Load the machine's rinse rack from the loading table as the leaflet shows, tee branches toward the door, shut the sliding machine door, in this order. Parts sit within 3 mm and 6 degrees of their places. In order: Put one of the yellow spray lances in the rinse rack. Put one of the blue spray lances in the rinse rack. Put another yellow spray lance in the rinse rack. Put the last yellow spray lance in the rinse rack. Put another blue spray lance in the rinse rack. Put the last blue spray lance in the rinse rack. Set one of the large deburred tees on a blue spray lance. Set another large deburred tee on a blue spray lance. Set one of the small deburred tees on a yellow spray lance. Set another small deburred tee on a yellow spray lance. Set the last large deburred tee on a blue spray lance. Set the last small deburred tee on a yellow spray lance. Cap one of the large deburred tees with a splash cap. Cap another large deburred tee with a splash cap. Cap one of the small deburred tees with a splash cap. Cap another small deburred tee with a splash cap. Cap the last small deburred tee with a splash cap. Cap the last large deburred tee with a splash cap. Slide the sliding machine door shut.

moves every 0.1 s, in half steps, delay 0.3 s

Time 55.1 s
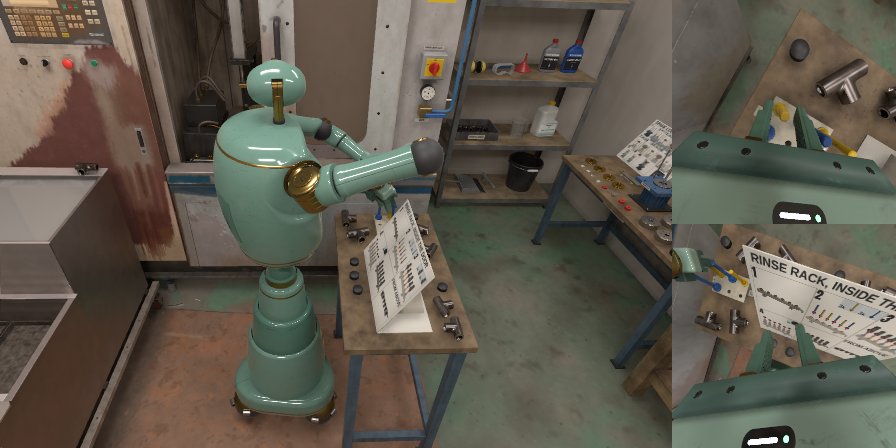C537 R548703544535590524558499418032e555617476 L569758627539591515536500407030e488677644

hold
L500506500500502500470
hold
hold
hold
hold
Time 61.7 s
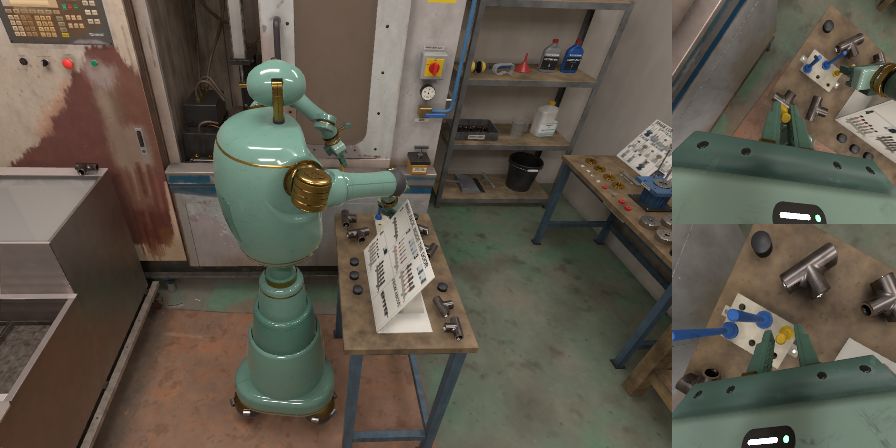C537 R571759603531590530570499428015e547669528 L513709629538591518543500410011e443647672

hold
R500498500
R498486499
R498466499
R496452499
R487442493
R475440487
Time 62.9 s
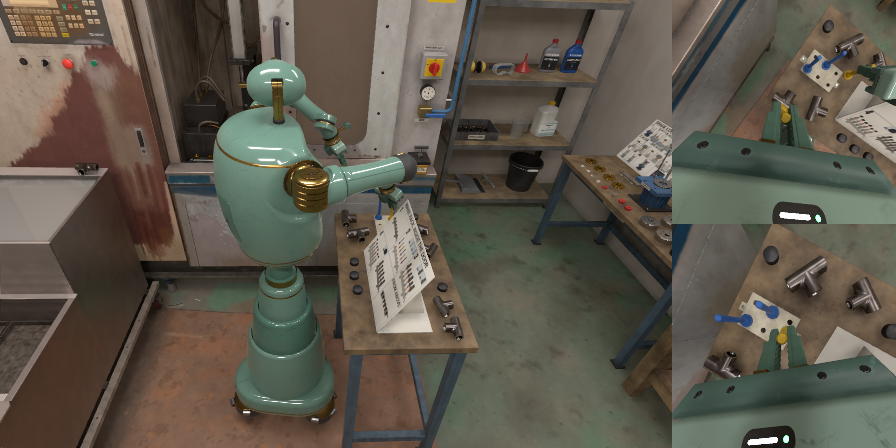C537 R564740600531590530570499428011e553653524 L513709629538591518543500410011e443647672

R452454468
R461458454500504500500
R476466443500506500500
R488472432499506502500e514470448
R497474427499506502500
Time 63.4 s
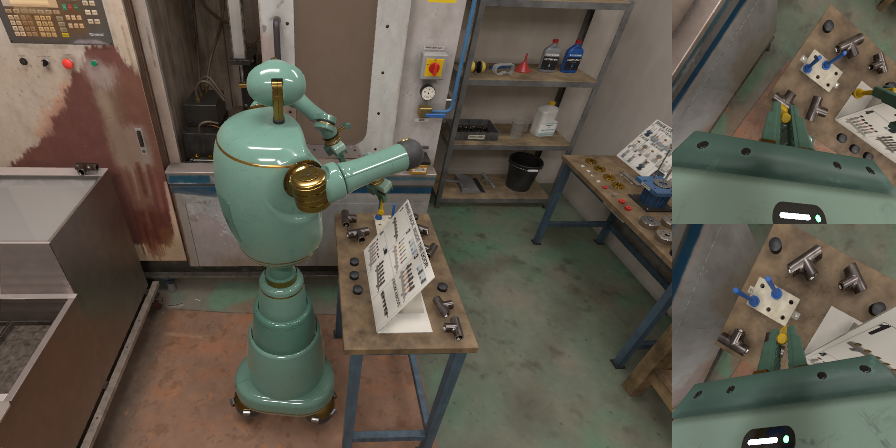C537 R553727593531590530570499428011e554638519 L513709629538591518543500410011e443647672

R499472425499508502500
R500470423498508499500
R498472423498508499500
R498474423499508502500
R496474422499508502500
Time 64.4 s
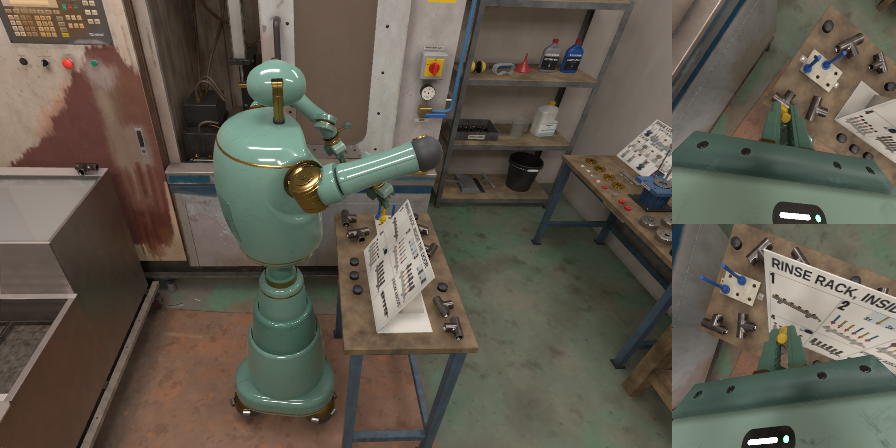C537 R549707553535590526560500420011e558620486 L513709629538591518543500410011e443647672

R500502489498502499500
hold
hold
R500506500
hold
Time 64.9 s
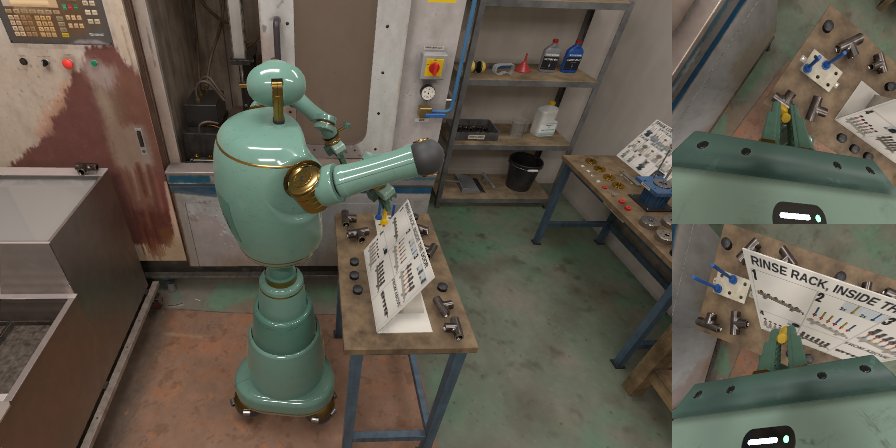C537 R549704545535590524558500418011e556617476 L513709629538591518543500410011e443647672

hold
B500501502
B500505507
B500510516
B500515525
B501520533
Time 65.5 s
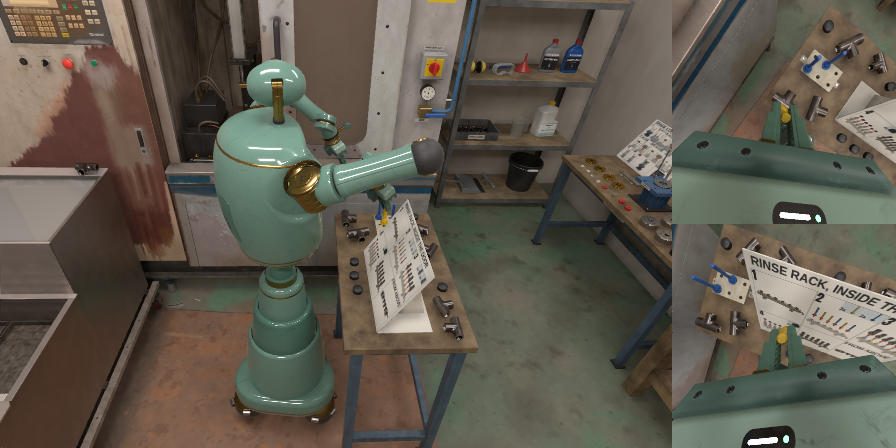C537 R549704545535590524558500418011e556617476 L512709629538591518543500410011e443647672

B501525541
B500530549
B499535556
B499539562
B499542567
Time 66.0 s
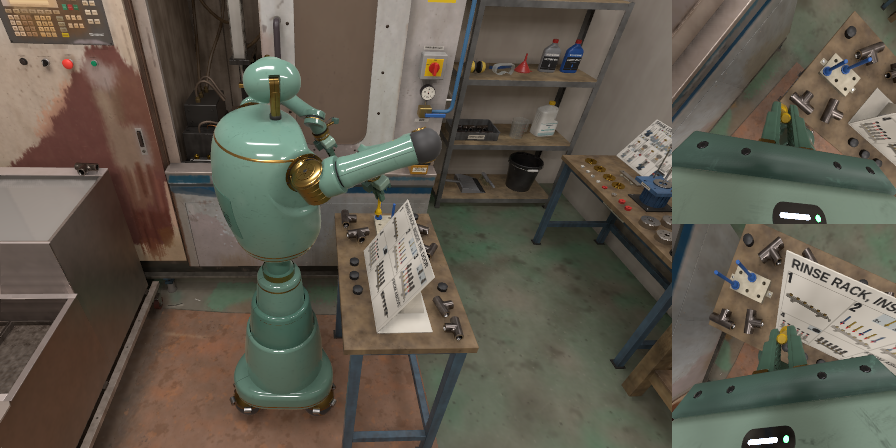C537 R545704560533590527565500424011e558617495 L501708641536591521551500414011e426647679

B499544572
B499547577
B499549580
B499551582
B498551583
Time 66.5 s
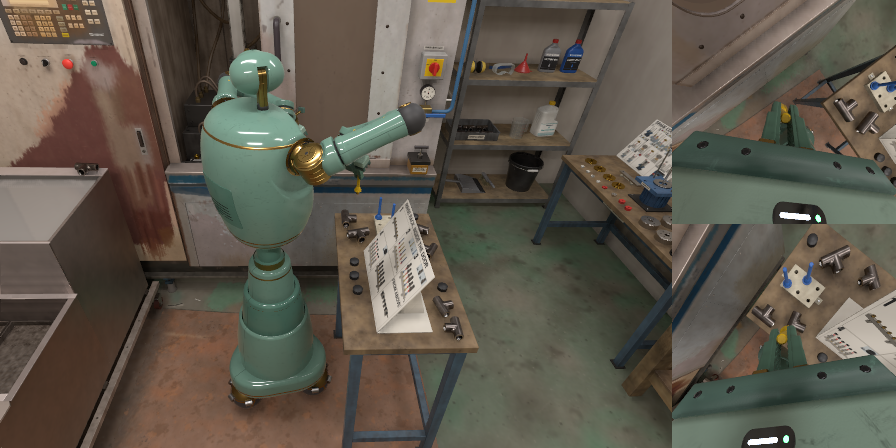C537 R525704602525590535582500442011e554617539 L462709669530591530571500429011e382647687

B498552584
B498551583
B498550581
B499549579
B499547575
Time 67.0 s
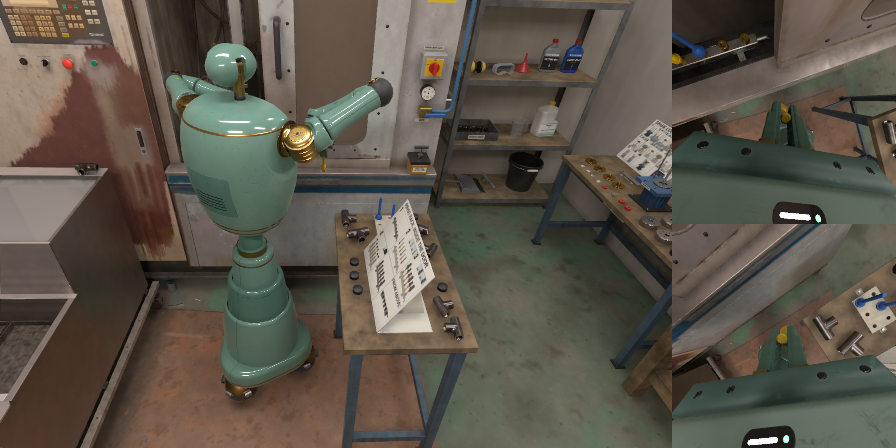C537 R487704644513590540595500470011e534617593 L407709689519591537589500454011e326647682

B499544571
B499541567
B499537560
B500533554
B500529547
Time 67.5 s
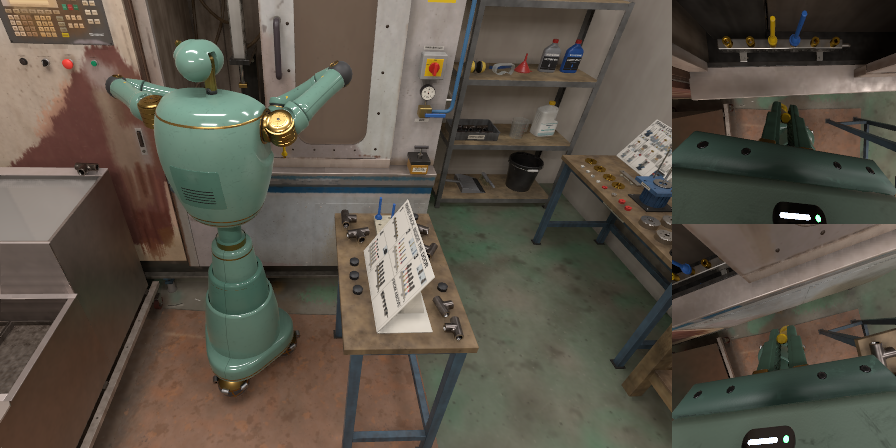C537 R442704672501590543600499498011e501617636 L352709692508591541598500481011e277647661

B500525540
B500520531
B501514523
B501509515
hold
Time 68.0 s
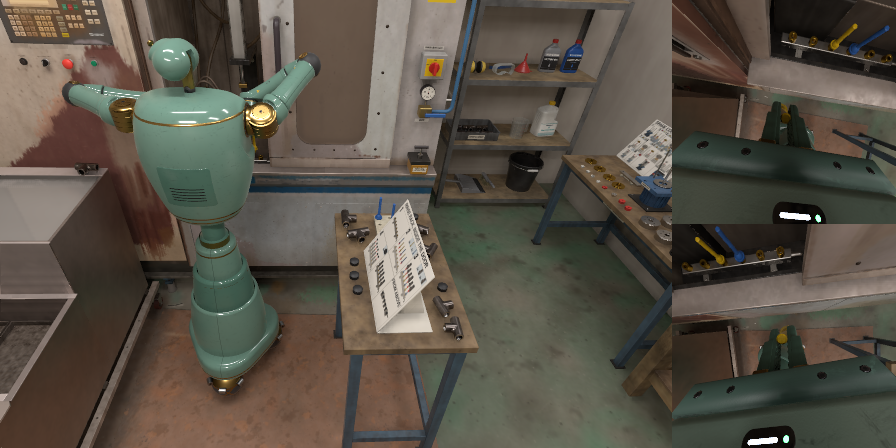C537 R408704682493590542598499517011e473617659 L316709685500591542600500501011e248647640

hold
hold
hold
hold
hold
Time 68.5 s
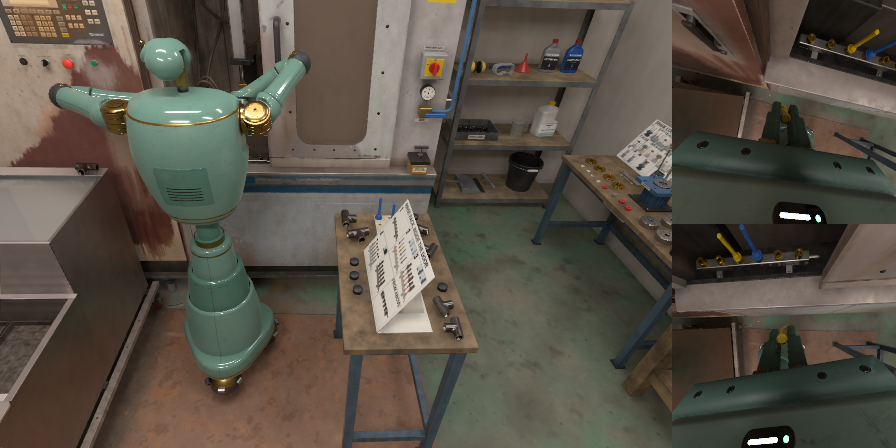C537 R399704684491590542597499522011e466617664 L307709682498591542600500506011e242647634

R500502500 L507504505500498500500
L516506510500496500500
L530512517500494500500
L542516526500492500500
L556520535500490500500
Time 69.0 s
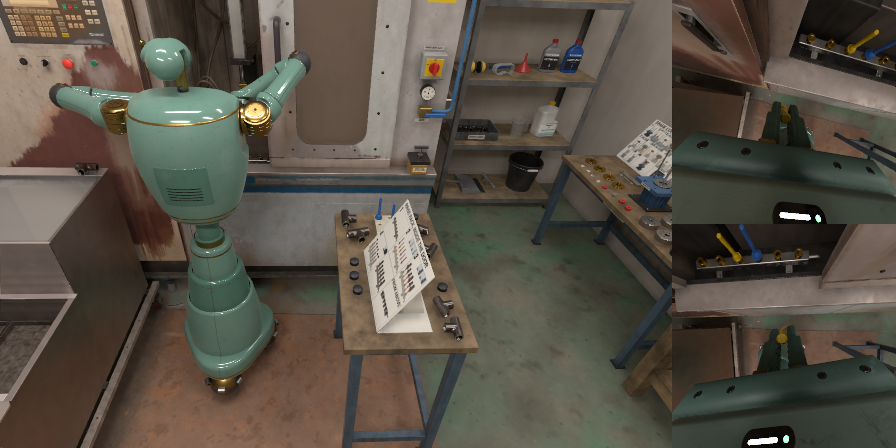C537 R399703684491590542597499522011e466617663 L308708682498591542600500506011e242647635

L564522540500488500500
L569522539502486501500
L567520539503486499500
L566518541501486498500
L564518542501488498500
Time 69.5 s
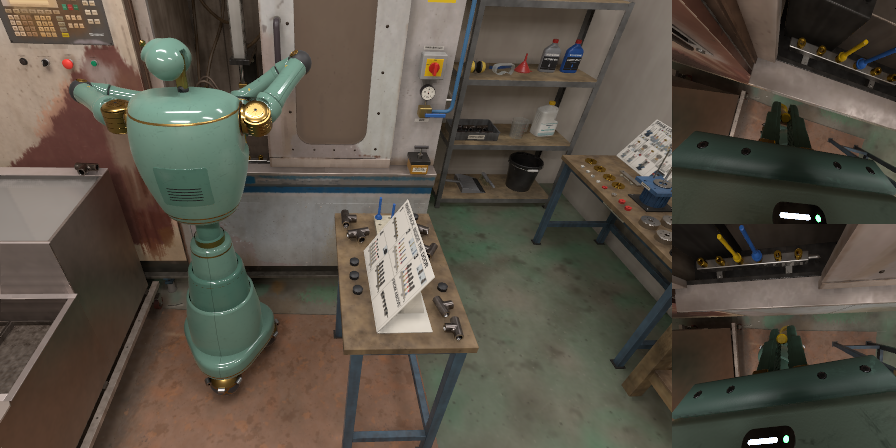C537 R400703684491590542598499522011e466617663 L320712690494591541599500514011e254648651

L557520544501490498500
L546522548500490500500
L530526558502492501500
L517526566503496499500
L502526571
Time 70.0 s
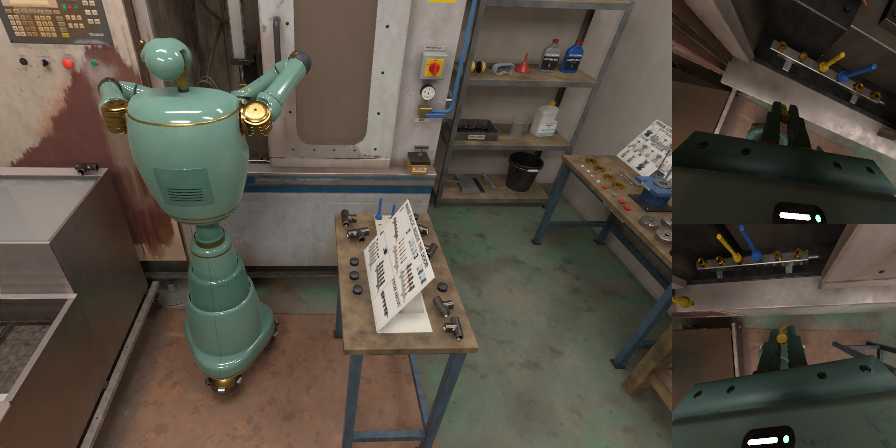C537 R400703684491590542598499522011e466617663 L337716702489591540596500527011e274651666

L494526576
L491526578
L489528577e524528504
L487534572
L485540565
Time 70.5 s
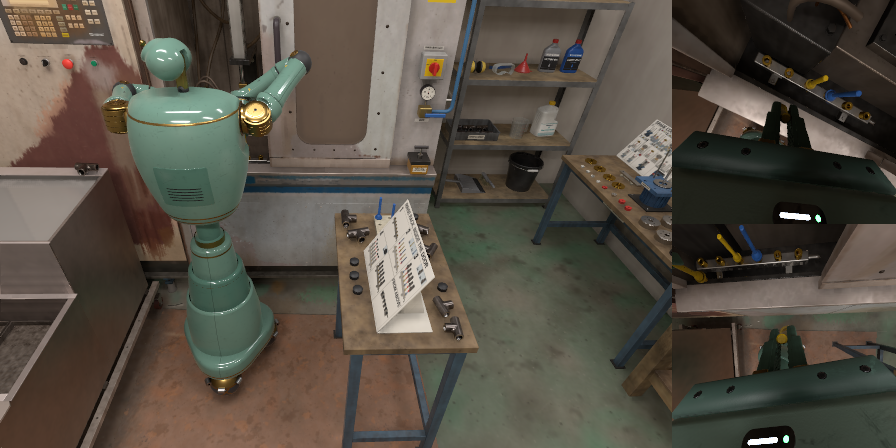C537 R400703684491590542597499522011e466617663 L342721718487591540595500531011e284655670

L487546555
L488546545
L489538530
L490526517
L493514508
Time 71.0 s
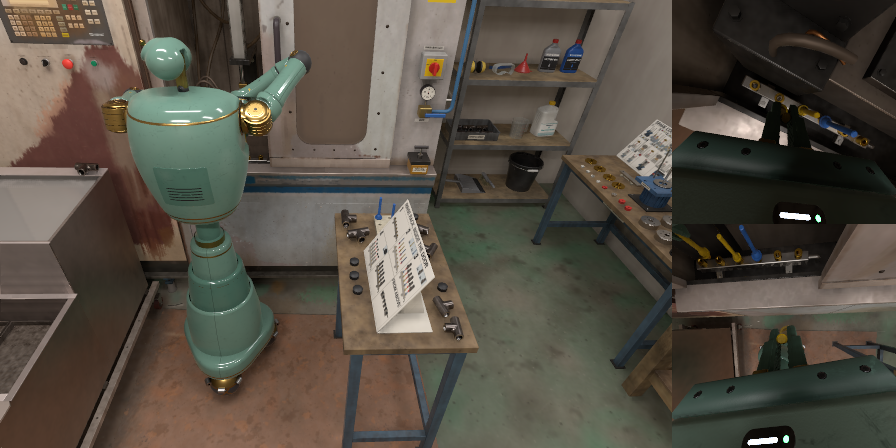C537 R400703684491590542598499522011e466617664 L339730738488591540595500531011e292663671

hold
hold
hold
hold
hold
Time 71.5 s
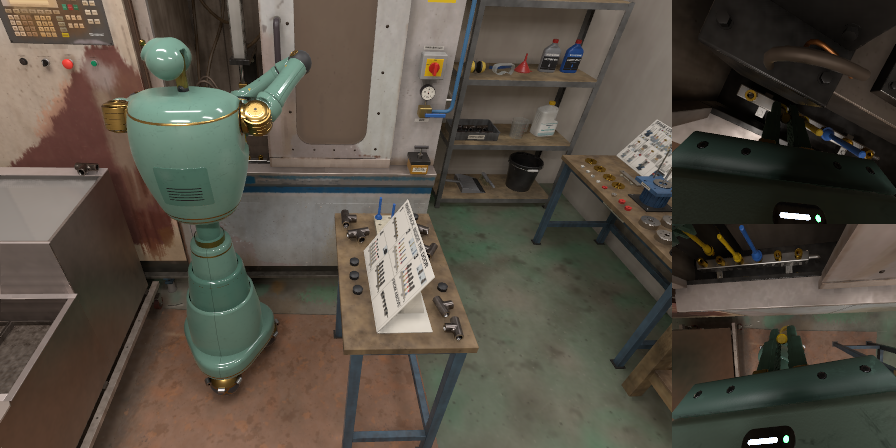C537 R400703684491590542597500522011e466617663 L337735743488591540595499530011e295666671

hold
L500508500
L501510498
L501514498
L499514497
L498516499
L498516499
L498516499
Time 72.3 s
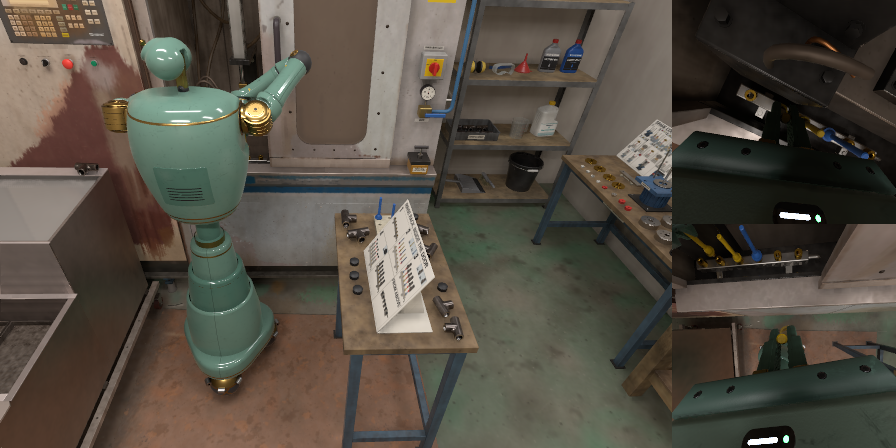C537 R400703684491590542597500522011e466617663 L337737742488591540595499530011e295667671

L498514499
L498514499
L501514498
L501516498
L501516498
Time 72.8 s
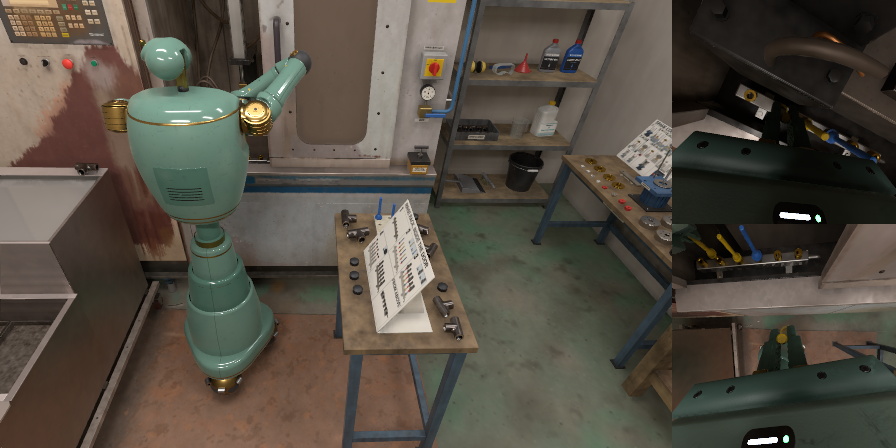C537 R400703684491590542597500522011e466617663 L337739743488591540595499530011e295668671

L501516498
L498516499
L498516499
L501514498
L500516500
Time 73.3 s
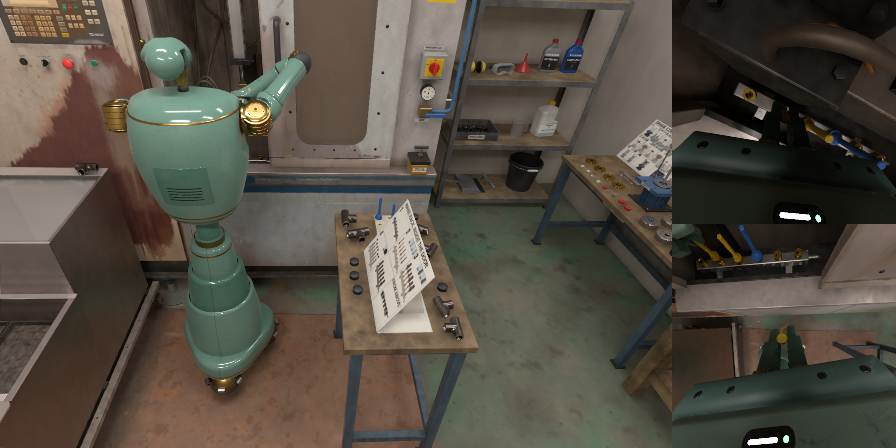C537 R400703684491590542597500522011e466617663 L337743742488591540595499530011e296670670

L500518500
L500516500
L500514500
L498512499
L498514499
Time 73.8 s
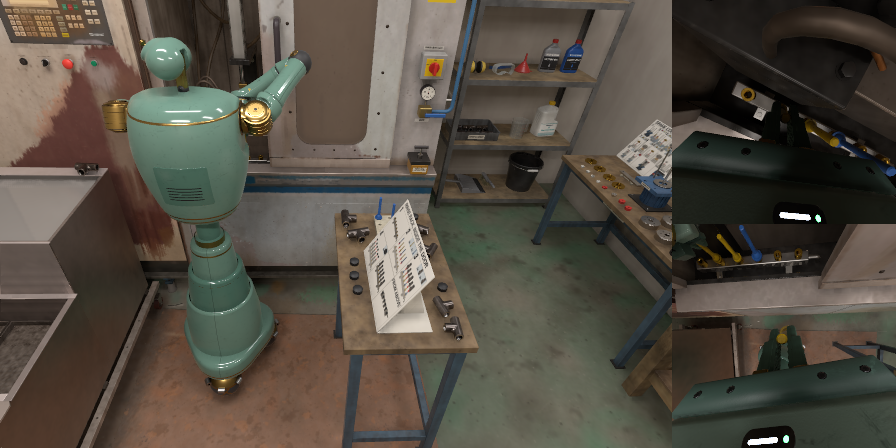C537 R400703684491590542597500522011e466617663 L337745742488591540595499530011e297672670

L498516499
L498518499
L498520499
R499502502 L498502499
hold
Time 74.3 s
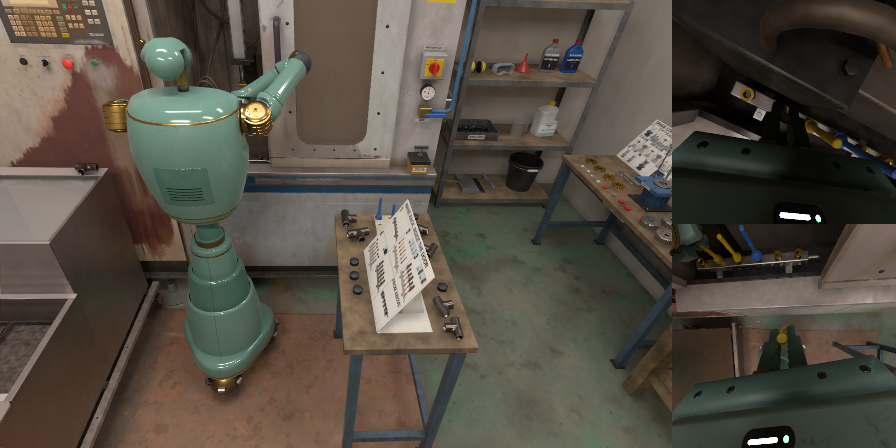C537 R400703683491590542597500522011e466616663 L337747742488591540595500530011e298673670

hold
hold
hold
hold
L496502499500500500519
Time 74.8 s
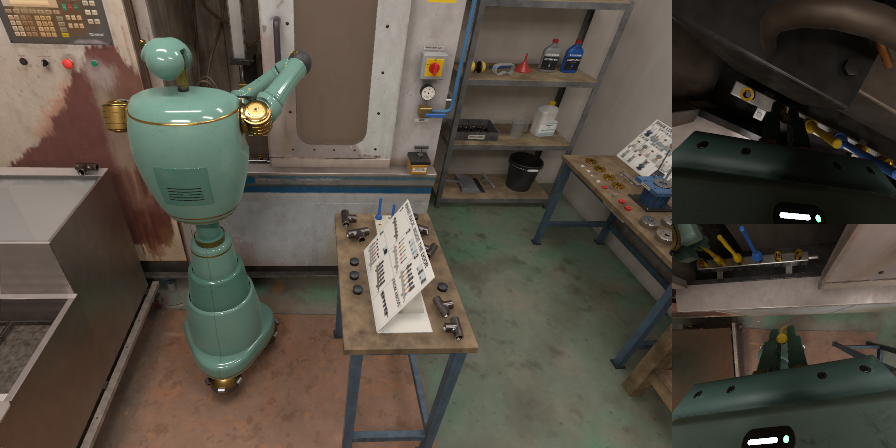C537 R400703684491590542597500522011e466616663 L337747742488591540595500530011e298673670

hold
hold
hold
hold
hold
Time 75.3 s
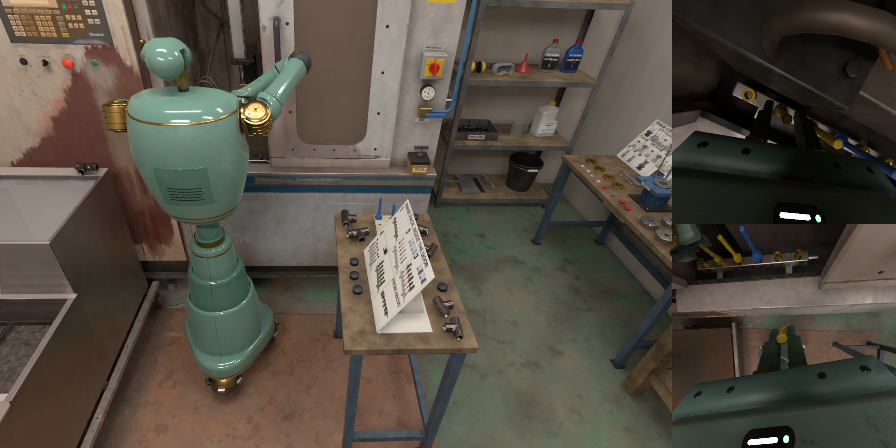C537 R400703684491590542597500522011e466616663 L336746742488591540595500530030e297672670

hold
L501498498
L501486498
L501468498
L501454496
L501446485
R498506499 L499446472
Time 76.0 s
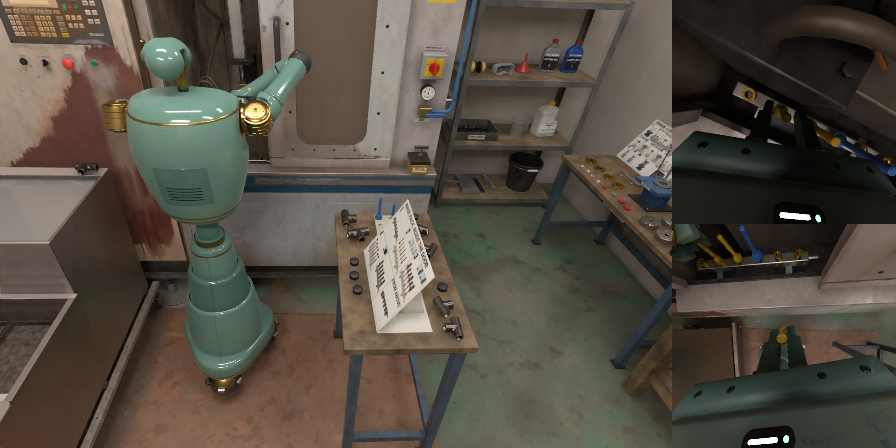C537 R400703684491590542597500522011e466616663 L337744742488591540595500530030e297671670

R496508505500504500500 L499454455
R492514512500508500500 L498464440
R481522523500514500500 L500472430
R473530535500522500500 L500474428
R465536545500528500500 L501476426e467480490
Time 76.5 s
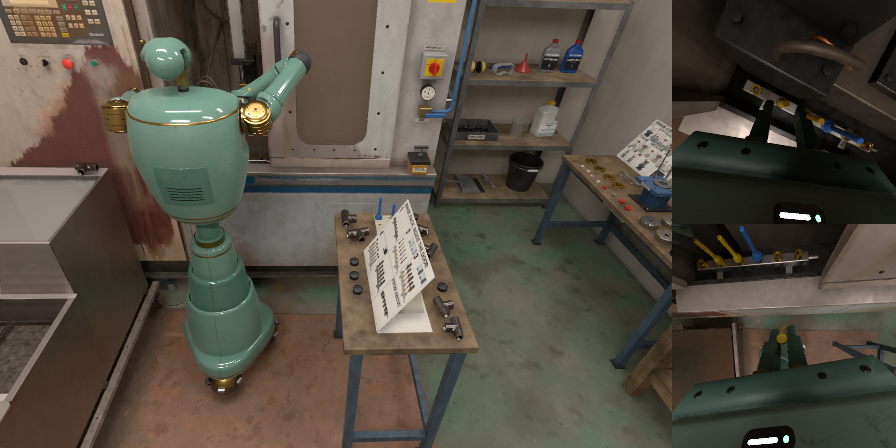C537 R399703684491590542598500521011e465616664 L337730737488591541595499530030e289661671

R458538551502530501500 L502476424
R458536553502532501500 L502474422
R460536552502532501500 L500474423
R467536552500530500500 L494476428
R472534556500526500500 L481478434499502502500
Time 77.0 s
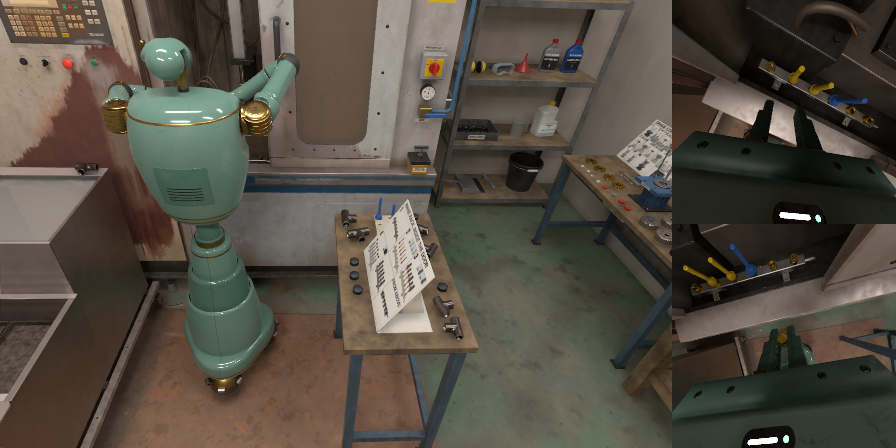C537 R392710694501591542600499500011e452622672 L337721717488591541595499530030e279654668

R482532563502518501500 L466484441497508501500
R492530569502510501500 L450490448498512499500
R501528575502504501500 L440494455498514499500
R507526577 L433496457499516502500
R508526579 L430496458499518502500
